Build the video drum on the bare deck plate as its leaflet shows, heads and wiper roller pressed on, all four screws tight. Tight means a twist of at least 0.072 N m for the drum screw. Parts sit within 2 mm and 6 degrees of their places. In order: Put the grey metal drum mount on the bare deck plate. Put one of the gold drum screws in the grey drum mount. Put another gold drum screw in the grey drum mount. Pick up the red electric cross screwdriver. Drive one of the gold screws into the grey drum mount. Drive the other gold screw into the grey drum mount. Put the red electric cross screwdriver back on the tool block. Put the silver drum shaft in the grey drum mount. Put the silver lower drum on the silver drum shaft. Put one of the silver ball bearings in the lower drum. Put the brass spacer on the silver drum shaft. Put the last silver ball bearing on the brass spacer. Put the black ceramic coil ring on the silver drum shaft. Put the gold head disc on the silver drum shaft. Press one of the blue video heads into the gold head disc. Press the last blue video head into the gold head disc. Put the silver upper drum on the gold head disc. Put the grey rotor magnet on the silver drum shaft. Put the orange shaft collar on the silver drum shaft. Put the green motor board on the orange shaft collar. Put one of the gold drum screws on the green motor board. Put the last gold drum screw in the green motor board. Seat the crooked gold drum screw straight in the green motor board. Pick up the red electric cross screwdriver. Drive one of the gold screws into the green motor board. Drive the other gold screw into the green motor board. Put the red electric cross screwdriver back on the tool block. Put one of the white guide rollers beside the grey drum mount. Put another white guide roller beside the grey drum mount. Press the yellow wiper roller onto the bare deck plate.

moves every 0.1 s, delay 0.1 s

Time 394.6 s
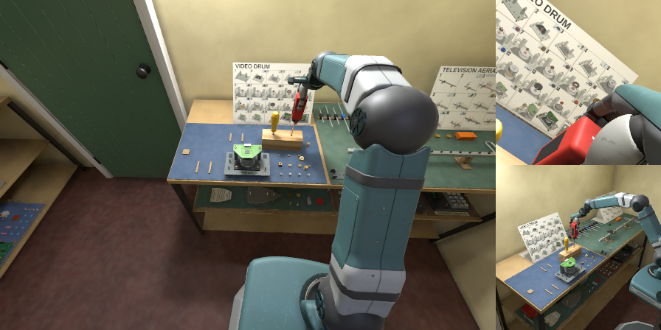C552 R555613423493600501515500599036t515518625i521569625m504570625e552543306 E510553

R469475478500495500500
R463485474500494500500
R460491473500493500500
R459494473499492500500
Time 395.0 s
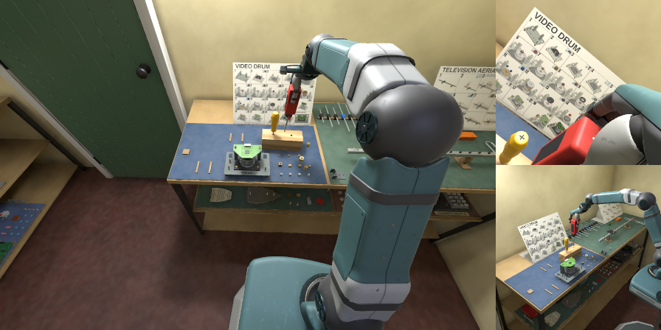C552 R541604414493600501507499600036t515518625i521569625m504570625e548537296 E510553

R459497472499492500500
R459499473500492500500
R463500476500493500500
R469500480499494500500
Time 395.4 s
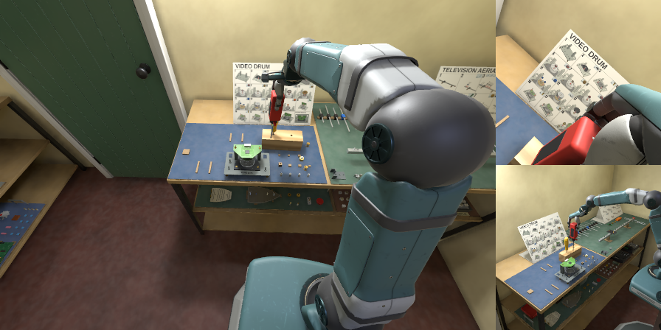C552 R524604402493600500495499600036t515518625i521569625m504570625e545533287 E510553

R477501485499495500500
R484500490
R491500494
R497499498500499500500
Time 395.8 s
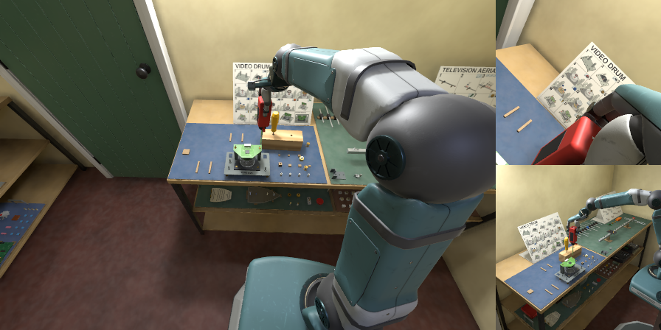C552 R516604397493600499489500599036t515518625i521569625m504570625e544532284 E510553

hold
hold
hold
hold
R500502500
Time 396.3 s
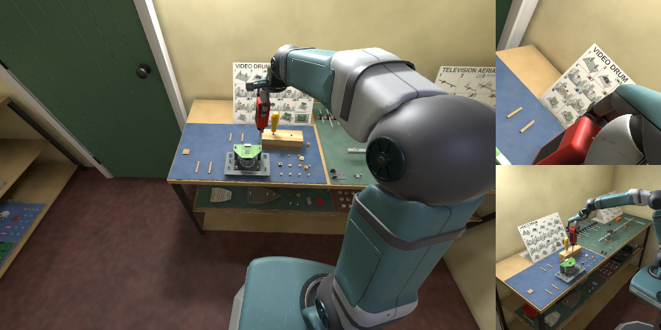C552 R515604397493600499488500599036t515518625i521569625m504570625e544532284 E510553

R500505500499499499500
R500506501499498499500
R499506501500498499500
R500504500
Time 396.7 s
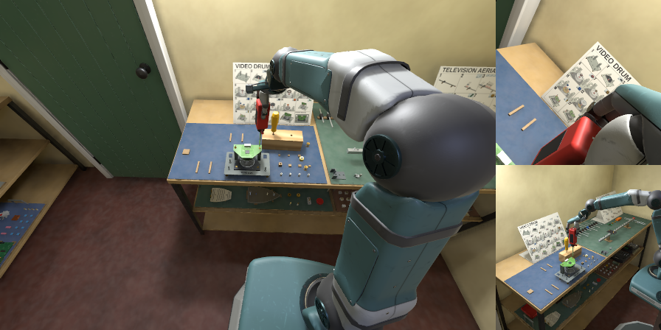C552 R515607397495600498486501599036t515518625i521569625m504570625e544533286 E510553

R500503500500499499500
R500502500
R500502500
R500502499
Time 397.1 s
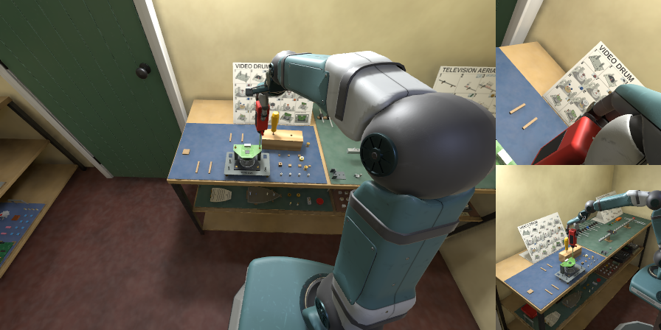C552 R515609397495600498485501599036t515518625i521569625m504570625e543533286 E510553

R501502499
hold
R500501500
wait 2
R500502500
R501504500500501501500
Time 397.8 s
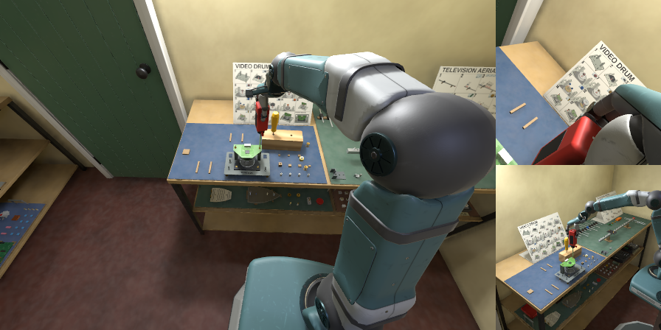C552 R515609397495600498485501599036t515518625i521569625m504570625e543533287 E510553

R501506500499503502500
R501507500499503502500t503529492m500489496
R501507500499503502500
R501508500499503502500
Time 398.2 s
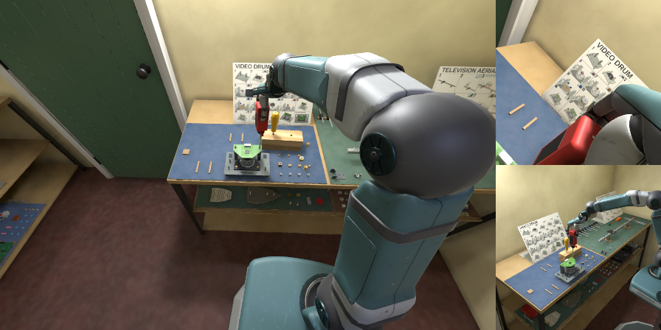C552 R515609397493600498489501599036t516518625i521569625m504570625e543533287 E510553

R500508500499503502500
R500508500499503502500
R501508500499503502500
R501509500499503502500
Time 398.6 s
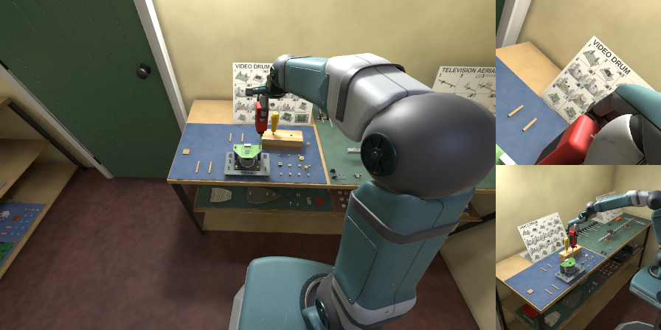C552 R515609397489599499494501600036t516518624i521569625m504569625e544533287 E510553

R500509500499503502500
R500509500499503502500
R501509500499503502500
R501509499499503502500
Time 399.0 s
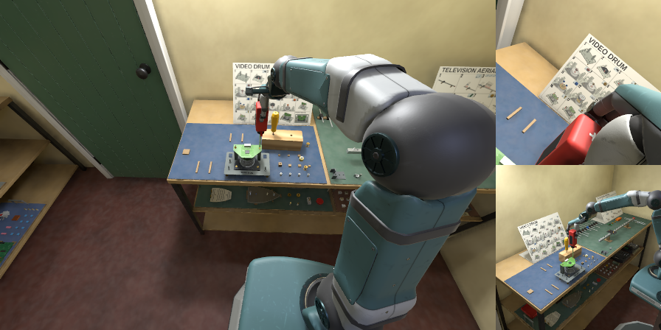C552 R515610398486599499498501600036t516518624i521569625m504569624e544533286 E510553

R500509499499503502500
R500509500499503502500t501529493m501491498
R500510500500503502500
hold
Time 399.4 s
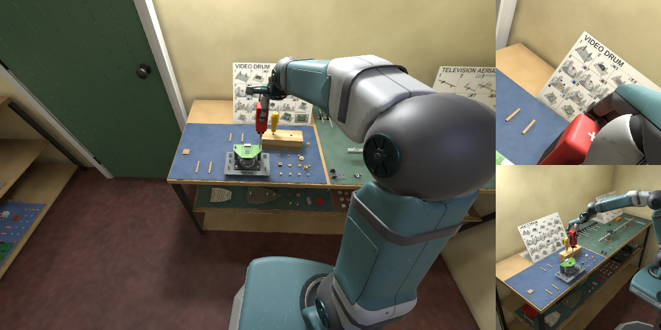C552 R515610397483599500502500600036t516518624i521569625m504569624e544533286 E510553

R499509499499501501500
R499509500
hold
hold
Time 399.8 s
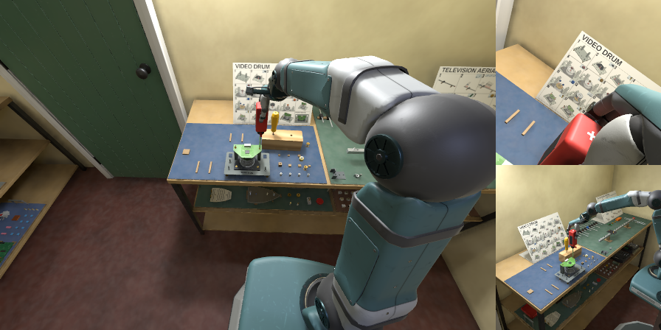C552 R515610397482598500503500600036t516518625i521569625m504570624e544533286 E510553

hold
R499509500
hold
R499509500
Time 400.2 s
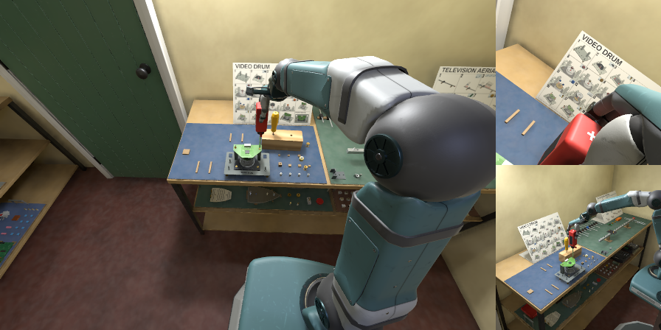C552 R515610397483598500503500600036t516518625i521569625m504570624e544533286 E510553

hold
R499510500
hold
hold
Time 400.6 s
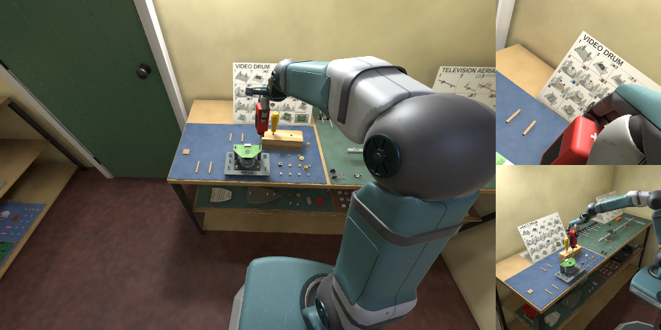C552 R515610397483599500502500600036t503519623i521566625m506573625e544533286 E510553

hold
R504510501t517527494
hold
hold
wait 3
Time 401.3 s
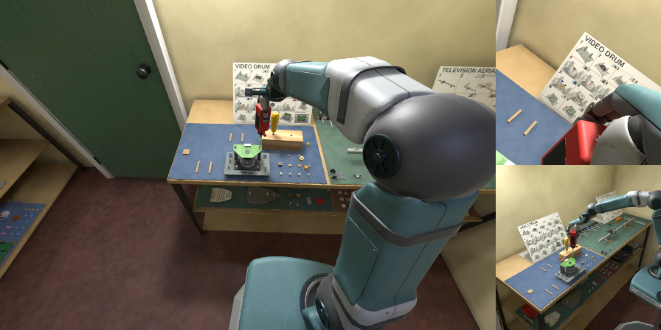C552 R515611397483599500502500600035t499519622i521565625m506573625e544533286 E510553

hold
hold
R503510501
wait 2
R502507501499495496500
R501504501499489492500
R501502501500487490500
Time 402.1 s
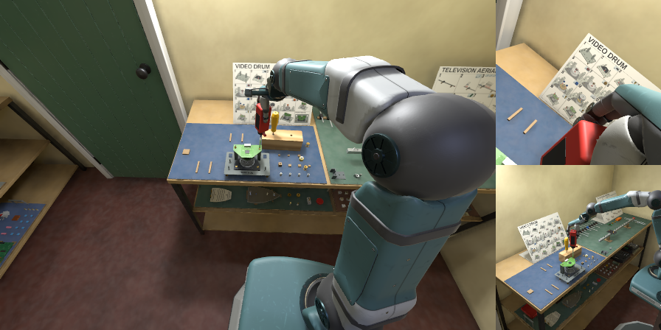C552 R515610397489599499493501600035t502519622i521565625m506572625e543533287 E510553

R500500500501486490500
R500499500501486490500t511529494m499489497
R500497500502487491500t508529494
R501496500502488492500t505530493
